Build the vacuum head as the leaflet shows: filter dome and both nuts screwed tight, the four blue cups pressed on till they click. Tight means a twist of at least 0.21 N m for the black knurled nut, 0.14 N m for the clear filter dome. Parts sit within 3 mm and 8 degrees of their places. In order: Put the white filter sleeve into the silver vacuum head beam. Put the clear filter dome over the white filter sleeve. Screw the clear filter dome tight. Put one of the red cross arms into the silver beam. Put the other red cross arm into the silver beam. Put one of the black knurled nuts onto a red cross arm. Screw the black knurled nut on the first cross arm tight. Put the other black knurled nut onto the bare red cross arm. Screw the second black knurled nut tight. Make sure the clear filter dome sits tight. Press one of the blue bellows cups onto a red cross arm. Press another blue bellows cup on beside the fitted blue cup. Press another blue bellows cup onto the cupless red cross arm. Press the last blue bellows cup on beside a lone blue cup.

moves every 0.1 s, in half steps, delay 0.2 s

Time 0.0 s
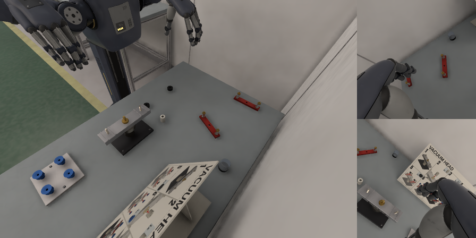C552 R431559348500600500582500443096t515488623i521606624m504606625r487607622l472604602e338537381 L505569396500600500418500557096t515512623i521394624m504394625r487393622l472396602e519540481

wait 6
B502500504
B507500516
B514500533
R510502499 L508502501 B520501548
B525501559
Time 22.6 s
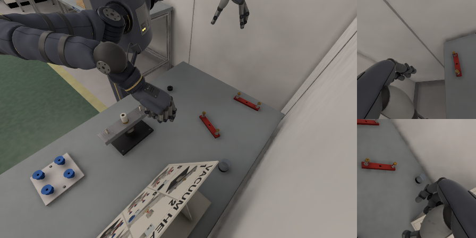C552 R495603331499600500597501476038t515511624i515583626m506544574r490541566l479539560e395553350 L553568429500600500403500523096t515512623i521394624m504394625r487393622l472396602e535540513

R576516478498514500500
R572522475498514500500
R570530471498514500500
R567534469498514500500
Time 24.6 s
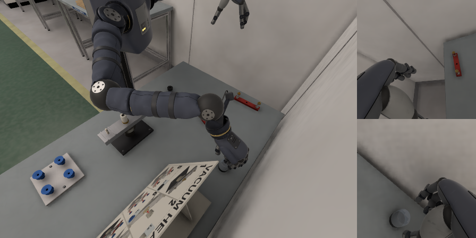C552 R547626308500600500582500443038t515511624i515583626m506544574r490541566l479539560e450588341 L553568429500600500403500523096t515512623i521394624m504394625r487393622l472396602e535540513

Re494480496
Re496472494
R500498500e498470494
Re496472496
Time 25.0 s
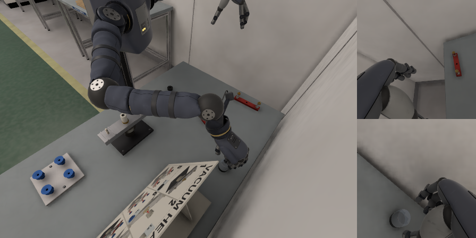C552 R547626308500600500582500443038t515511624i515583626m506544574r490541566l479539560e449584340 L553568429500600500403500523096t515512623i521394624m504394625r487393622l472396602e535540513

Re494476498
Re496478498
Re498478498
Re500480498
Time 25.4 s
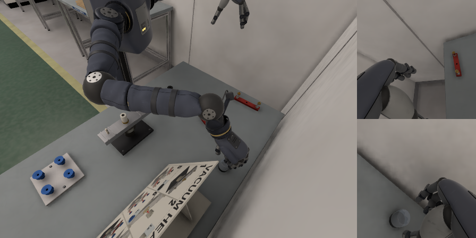C552 R547625308500600500582500443038t515511624i515583626m506544574r490541566l479539560e448579339 L553568429500600500403500523096t515512623i521394624m504394625r487393622l472396602e535540513

Re500476498
hold
hold
hold
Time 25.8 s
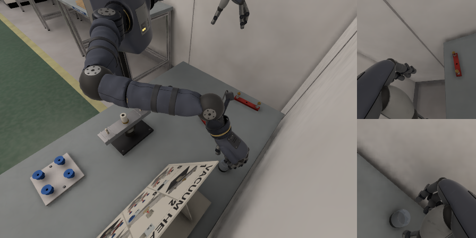C552 R547625308500600500582500443038t515511624i515583626m506544574r490541566l479539560e448575339 L553568429500600500403500523096t515512623i521394624m504394625r487393622l472396602e535540513

hold
R500506500
R502514500
R502526500
R502534500
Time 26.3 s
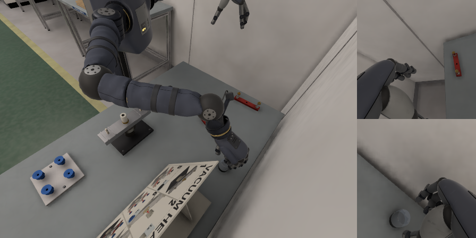C552 R547626308500600500582500443038t515511624i515583626m506544574r490541566l479539560e449575339 L553568429500600500403500523096t515512623i521394624m504394625r487393622l472396602e535540513

R504538500
R504538500
R504528500
R500518500
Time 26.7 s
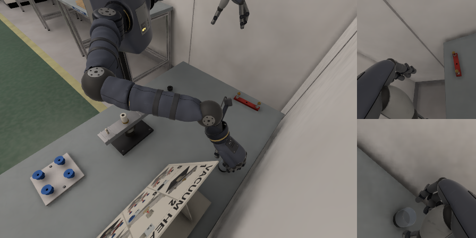C552 R548634308500600500582500443038t515511624i515583626m506544574r490541566l479539560e450577339 L553568429500600500403500523096t515512623i521394624m504394625r487393622l472396602e535540513

R500508500
hold
R500500500
hold
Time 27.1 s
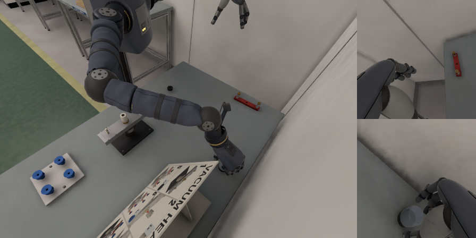C552 R548638308500600500582500443038t515511624i515583626m506544574r490541566l479539560e450578339 L553568429500600500403500523096t515512623i521394624m504394625r487393622l472396602e535540513

hold
R498498500t500506500i500497500
R496498500t500507500i500496500
hold
Rt500504500i500495500
Rt500503500i500494500
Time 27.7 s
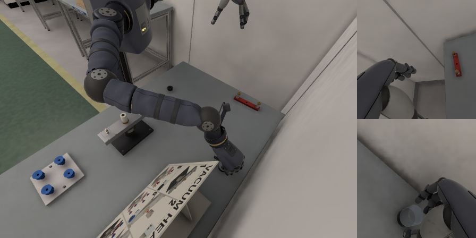C552 R548637308500600500582500443030t515516624i515579626m506544574r490541566l479539560e450578339 L553568429500600500403500523096t515512623i521394624m504394625r487393622l472396602e535540513

Rt500503500i500494500
Rt500504500i500493500
Rt500504500i500493500
Rt500504500i500493500
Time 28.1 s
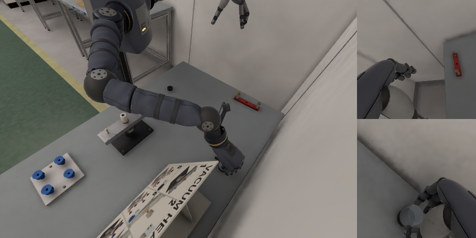C552 R548637308500600500582500443023t515520624i515573626m506544574r490541566l479539560e450578339 L553568429500600500403500523096t515512623i521394624m504394625r487393622l472396602e535540513

Rt500504500i500492499
Rt500503499i500495498r500500499
Rt501508498i501492497m500500498r500500498l500500499
Rt501513497i502489497m500500497r500500497l501500497
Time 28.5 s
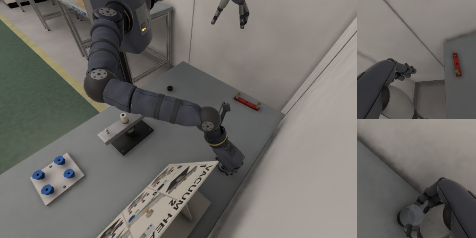C552 R548637308500600500582500443020t515521625i515568626m506544574r490541566l479539560e450578339 L553568429500600500403500523096t515512623i521394624m504394625r487393622l472396602e535540513

Rr500500497
R500496500i501489498m500500497r500500497
R500488500m500500497r500500497l500500497
R498476502i501488497m500500497r500500497
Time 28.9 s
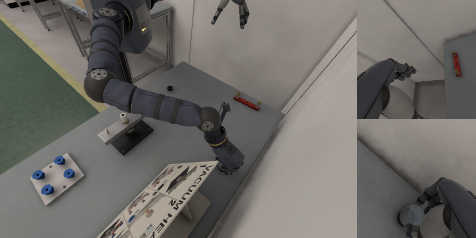C552 R548637308500600500582500443018t515522624i515567625m506544571r490541563l479539557e450578339 L553568429500600500403500523096t515512623i521394624m504394625r487393622l472396602e535540513

R496462504m500500497r500500497
R491452507m500500497r500500497l500501498
R481448511500496500500
R469444516500492500500m500500497r500501497l500501498
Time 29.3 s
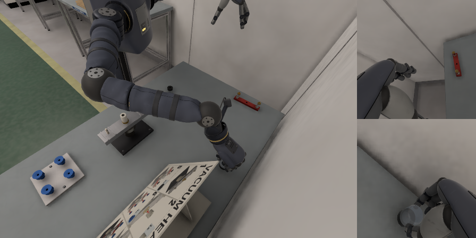C552 R547630308500600500582500443018t515522624i515567625m507544567r490540559l479539554e448576339 L553568429500600500403500523096t515512623i521394624m504394625r487393622l472396602e535540513

R456448521500488500500
R448454526500484500500
R442458530500482500500m500501498r499501499l500501499
R439460531502482500500
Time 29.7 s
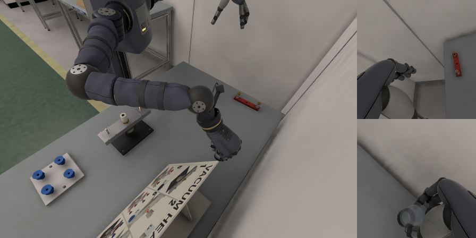C552 R538619313500600499587500450018t515522624i515567625m507544564r490541557l479540552e437573338 L553568429500600500403500523096t515512623i521394624m504394625r487393622l472396602e535540513

R437462533502484502500
R437462537502484502500
R439460535502482500500
R444460530500482500500
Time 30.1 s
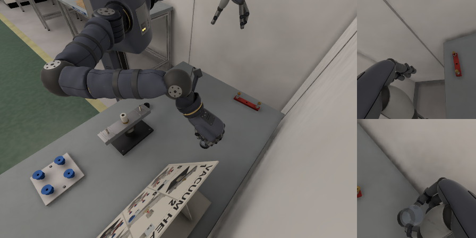C552 R526611319500600499592500460019t515522624i515567625m507545563r490542556l478541551e426572338 L553568429500600500403500523096t515512623i521394624m504394625r487393622l472396602e535540513

R440462525500482500500e447500510
R436468523502482500500e445504514
R432480525502480502500e440506517
R428490527502478502500e438504521
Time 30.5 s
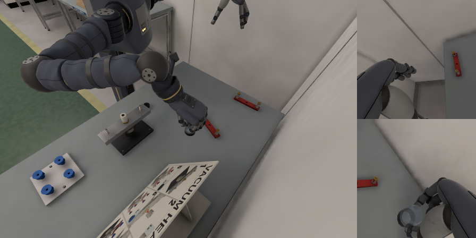C552 R511602326501600499597499474019t515522624i515567625m507545563r490542556l478541551e410571341 L553569429500600500403500523096t515512623i521394624m504394625r487393622l472396602e535541513

R426494524502476500500e434506527
R426494522502476500500e437510531
R428498521500476500500e441512532
R428500521500476502500e447514532
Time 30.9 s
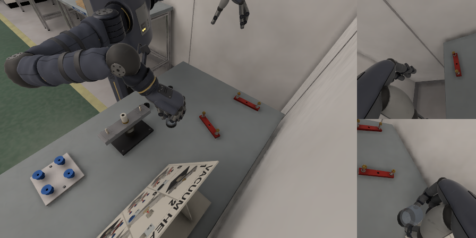C552 R495600332500600500600500491019t515522624i515567625m507545563r490542556l478541551e396572347 L553568429500600500403500523096t515512623i521394624m504394625r487393622l472396602e535540513

R426498520502476502500
R424496520502476500500
R426498522502478500500
R428498527502478502500
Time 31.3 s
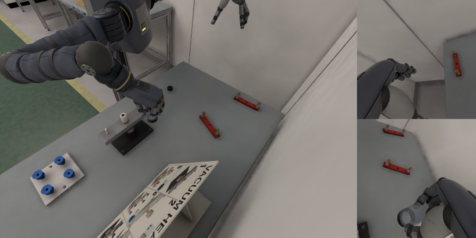C552 R479600336500600500600500510019t515522624i515567625m507545563r490542556l478541551e384575356 L553569429500600500403500523096t515512623i521394624m504394625r487393622l472396602e535540513

R426500524500476502500
R428504521500476500500e461524541
R441506515502480500500e476522530
R457506509502484502500
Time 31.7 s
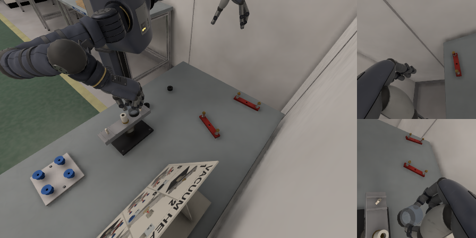C552 R463600342500600499596500527019t515522624i515567625m507545563r490542556l478541551e374579365 L553569429500600500403500523096t515512623i521394624m504394625r487393622l472396602e535540513

R472506504500490502500
R482508503
R492504503
R496500502502500500500
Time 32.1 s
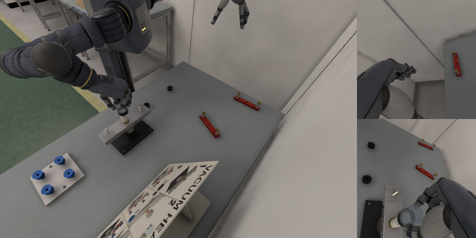C552 R456602343500600499594500535019t515522624i515567625m507545563r490542556l478541551e371582369 L553569429500600500403500523096t515512623i521394624m504394625r487393622l472396602e535540513

hold
hold
hold
R500502500
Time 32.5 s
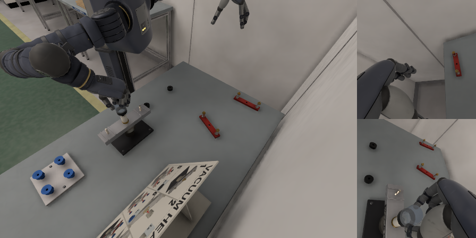C552 R455602343500600500594500535019t515522624i515567625m507545563r490542556l478541551e371582369 L553568429500600500403500523096t515512623i521394624m504394625r487393622l472396602e535540513

R500504498
R500506498
R500506498
R500506500
R500506500
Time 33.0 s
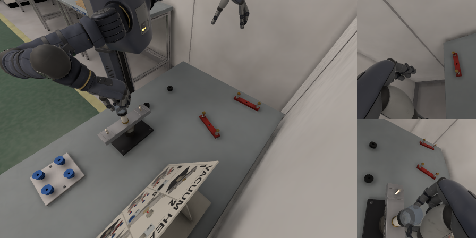C552 R455603343500600500594500535019t515522624i515567625m507545563r490542556l478541551e371582369 L553568429500600500403500523096t515512623i521394624m504394625r487393622l472396602e535540513

R500506500
R500506500
R500506500
R500506502
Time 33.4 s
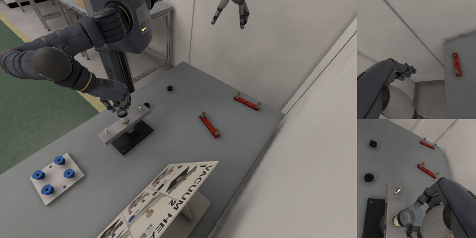C552 R455604343500600500594500535019t515522624i515567625m507545563r490542556l478541551e370582370 L553568429500600500403500523096t515512623i521394624m504394625r487393622l472396602e535540513

R500506502
R500508500
R500508500
hold
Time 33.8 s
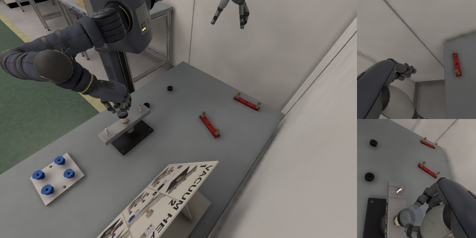C552 R455606343500600500594500535019t515522624i515567625m507545563r490542556l478541551e370582370 L553568429500600500403500523096t515512623i521394624m504394625r487393622l472396602e535540513

R502504500
R502506500
R500506500
R500504502
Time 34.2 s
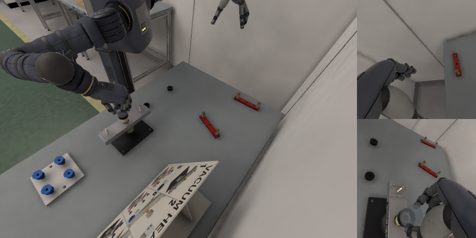C552 R455607343500600500594500535019t515522624i515567625m507545563r490542556l478541551e370582370 L553568429500600500403500523096t515512623i521394624m504394625r487393622l472396602e535540513

R500504502
R500506500
R500508498t500512498r500501499
R500508498
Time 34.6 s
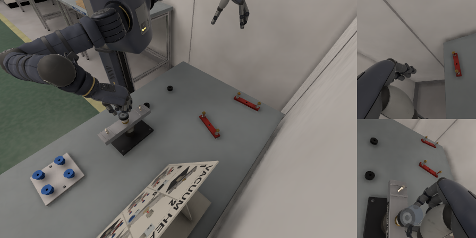C552 R455609343500600500594500535019t515522624i515567625m507545563r490542556l478541551e370583371 L553568429500600500403500523096t515512623i521394624m504394625r487393622l472396602e535540513

R500506500
R500506500
R500506502
R500506502
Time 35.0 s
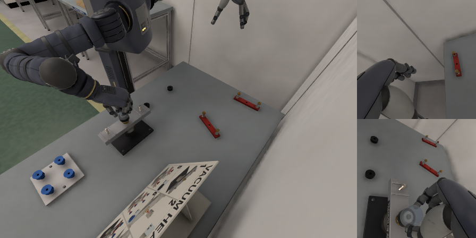C552 R456610343500600500594500535019t514522624i515567625m507545563r490543556l478541551e370583371 L553568429500600500403500523096t515512623i521394624m504394625r487393622l472396602e535540513

R500506502
R500508502
R500506500
R500504500
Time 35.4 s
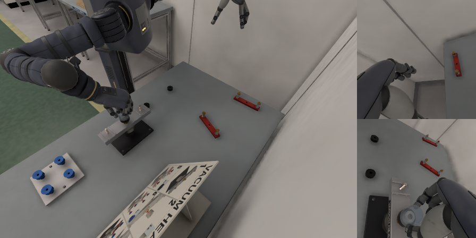C552 R456612343500600500594500535019t514522624i515567625m507545563r490543556l478541551e369583371 L553568429500600500403500523096t515512623i521394624m504394625r487393622l472396602e535540513

R500504500
R500506502
R500506502
R500506500
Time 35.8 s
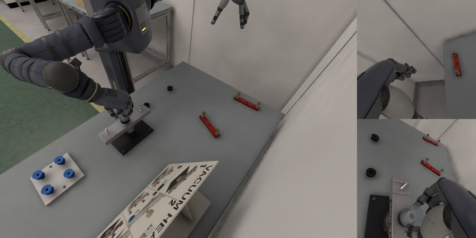C552 R456613343500600500594500535019t514522624i515567625m507545563r490543556l478541551e369583372 L553568429500600500403500523096t515512623i521394624m504394625r487393622l472396602e535540513

R502508500
R500500500
R500498500
hold
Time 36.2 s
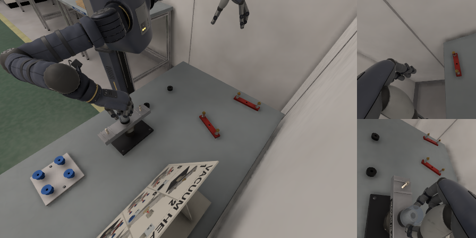C552 R456614343500600500594500534019t514522624i515567625m507545563r490543556l478541551e369583372 L553568429500600500403500523096t515512623i521394624m504394625r487393622l472396602e535540513

hold
hold
hold
hold
Rt500503499i500497499m500500501r500500501l500500501
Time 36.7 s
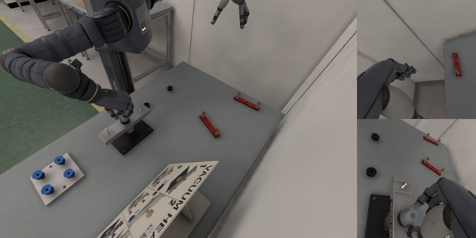C552 R455614343500600500594500535019t514522624i515567625m507545563r490543556l478541551e369583372 L553568429500600500403500523096t515512623i521394624m504394625r487393622l472396602e535540513

Rt500495500i500505500m500500502r500499502l500499502
Rt497496500i503504500m500500503r500499503
Rt491498500i509502500m500500503l501499502
Rt485503500i514497500r500500502l501500502
Rt484507500i515493500m500500502
Rt490509500i510492500r500500501
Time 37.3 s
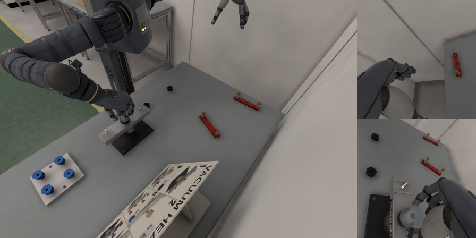C552 R456614343500600500594500535024t505519624i523570625m507545566r490542559l478540554e369583372 L553568429500600500403500523096t515512623i521394624m504394625r487393622l472396602e535540513

Rt499510500i502491499m500500502r500500501l500500501
Rt507512500i495488498
Rt509512499i493488497
Rt510507500i494491497r500500501
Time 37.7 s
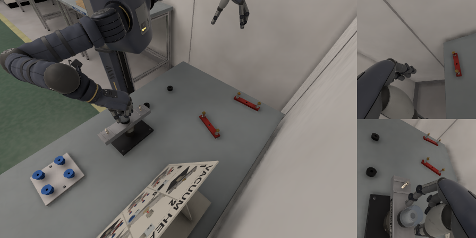C552 R456614343500600500594500535009t497529624i532561625m507545568r490542560l478540555e369583372 L553568429500600500403500523096t515512623i521394624m504394625r487393622l472396602e535540513

Ri494491497l501500501
Rt511505500i493492497
Rt511506499i492492497m500500501
Rt512507498i491492496
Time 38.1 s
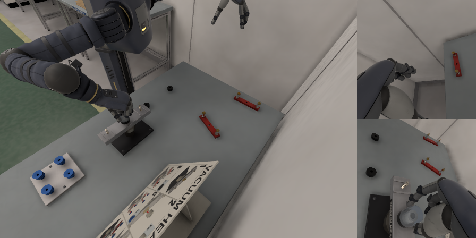C552 R456614343500600500594500535011t500528625i529562626m507545569r490542561l479540556e369583372 L553568429500600500403500523096t515512623i521394624m504394625r487393622l472396602e535540513

Rt512508498i492491497
Rt512509498i493490497
Rt510511498i494490497
Rt509511498
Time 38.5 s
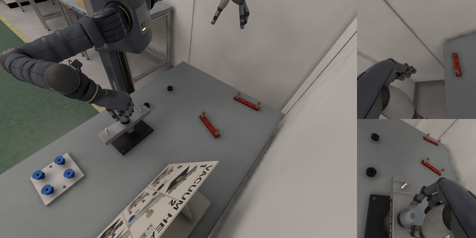C552 R456614343500600500594500535018t509523625i520566626m507545570r490542561l479540556e369583372 L553568429500600500403500523096t515512623i521394624m504394625r487393622l472396602e535540513

Rt503498500i498501500
Rt501496499i500504500
Rt499496499i501504500
Rt494498500i506502500
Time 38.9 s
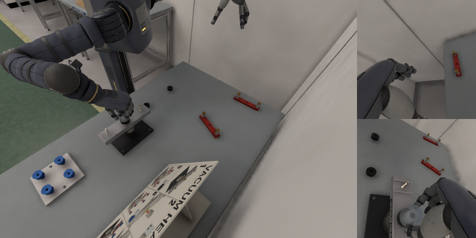C552 R456614343500600500594500535022t514520625i515569626m507545570r490542561l479540556e369583372 L553568429500600500403500523096t515512623i521394624m504394625r487393622l472396602e535540513

Rt487502500i512498500
Rt483506500i515494500
Rt487509500i512492500
Rt495509500i505492499
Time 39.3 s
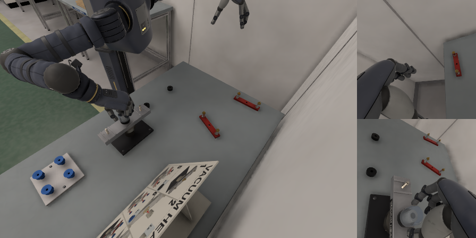C552 R456614343500600500594500535022t502520625i527568626m507545570r490542561l479540556e369583372 L553568429500600500403500523096t515512623i521394624m504394625r487393622l472396602e535540513

Rt504512500i497490498
Rt509513499i494488497
Rt510508500i494490498
Rt510506500i494491497
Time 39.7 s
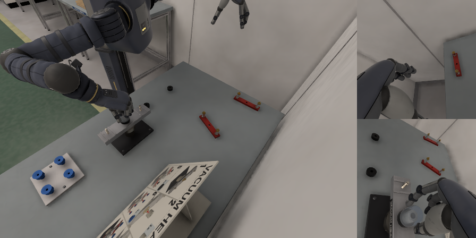C552 R456614343500600500594500535009t497529625i531561625m507545570r490542561l479540556e369583372 L553568429500600500403500523096t515512623i521394624m504394625r487393622l472396602e535540513

Rt510506500i493491497
Rt511506499i493492496
Rt512507498i492492496
Rt513508498i492492496
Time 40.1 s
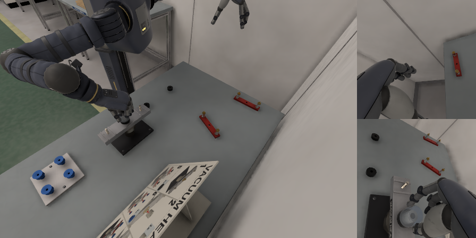C552 R456614343500600500594500535012t501527625i528563626m507545570r490542561l479540556e369583372 L553568429500600500403500523096t515512623i521394624m504394625r487393622l472396602e535540513

Rt513509498i493491497
Rt511510498i494490497
Rt510511497
Rt504499500i496501500
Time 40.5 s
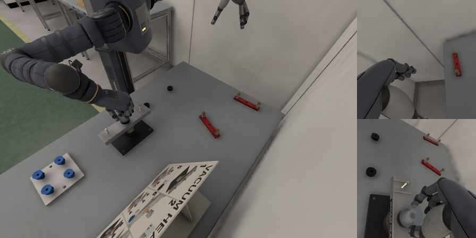C552 R456614343500600500594500535018t509523625i518567625m507545570r490542561l479540556e369583372 L553568429500600500403500523096t515512623i521394624m504394625r487393622l472396602e535540513

Rt502496500i498503500
Rt501495500i500505500
Rt497497500i504503500
Rt490500500i510500500
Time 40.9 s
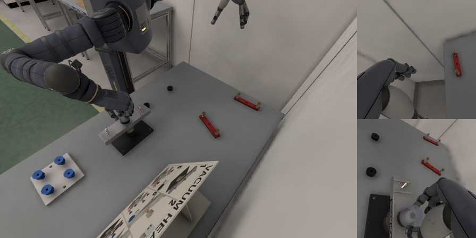C552 R456614343500600500594500535023t513519625i515570625m507545570r490542561l479540556e369583372 L553568429500600500403500523096t515512623i521394624m504394625r487393622l472396602e535540513

Rt485505500i515495500
Rt485508500i515492500
Rt492509500i508492500
Rt501511500i500490499
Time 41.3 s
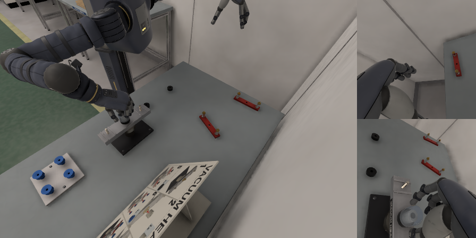C552 R456614343500600500594500535020t499521625i530567626m507545570r490542561l479540556e369583372 L553568429500600500403500523096t515512623i521394624m504394625r487393622l472396602e535540513

Rt508513499i494488497
Rt509512499i493488497
Rt510507500i494491497
Rt510506500i493492497
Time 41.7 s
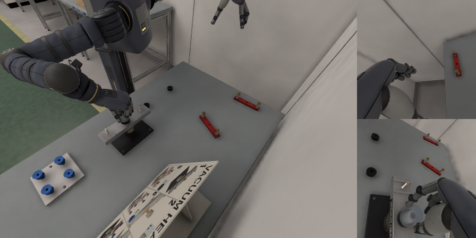C552 R456614343500600500594500535008t498530624i531561625m507545570r490542561l479540556e369583372 L553568429500600500403500523096t515512623i521394624m504394625r487393622l472396602e535540513

Rt511506500i493492497
Rt511506499i492492497
Rt512507498i492492497
Rt512508497i492491496
